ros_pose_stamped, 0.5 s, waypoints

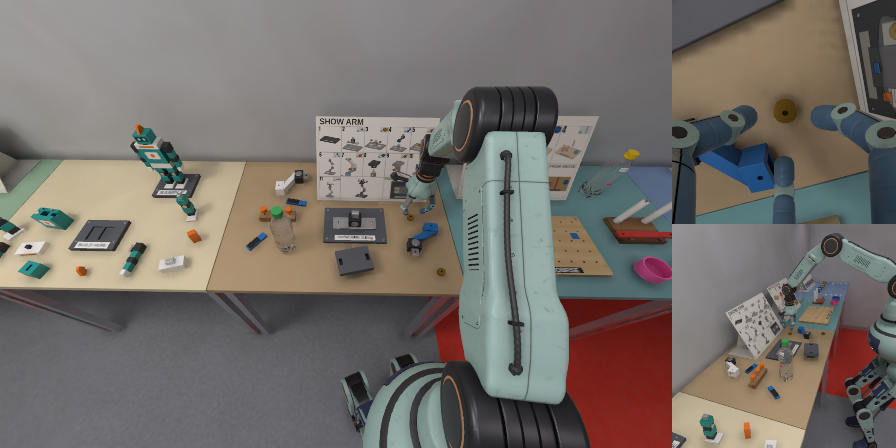R 506 -242 68, 1 1 -100, 34 -94 0, 48, tips 0 -32 147, 28 16 147, -28 16 147. Base. Camera 42 188 780, 55 -18 -82, -30 -95 0
pose: {position: {x: 0.5056, y: -0.2423, z: 0.0680}, orientation: {x: -0.985, y: -0.171, z: -0.004, w: 0.002}}
gripper: {position: 0.0485}
thumb: {thumb_x: 0.0000, thumb_y: -0.0324, thumb_z: 0.1471}
index: {index_x: 0.0280, index_y: 0.0162, index_z: 0.1468}
middle: {middle_x: -0.0276, middle_y: 0.0162, middle_z: 0.1466}
base: {forward: 0.0000, left: 0.0000, turn_left: 0.000}

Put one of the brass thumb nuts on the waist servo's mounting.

pose: {position: {x: 0.5028, y: -0.2471, z: 0.0485}, orientation: {x: -0.985, y: -0.171, z: 0.002, w: 0.000}}
gripper: {position: 0.0407}
thumb: {thumb_x: 0.0000, thumb_y: -0.0264, thumb_z: 0.1471}
index: {index_x: 0.0231, index_y: 0.0132, index_z: 0.1468}
middle: {middle_x: -0.0236, middle_y: 0.0132, middle_z: 0.1466}
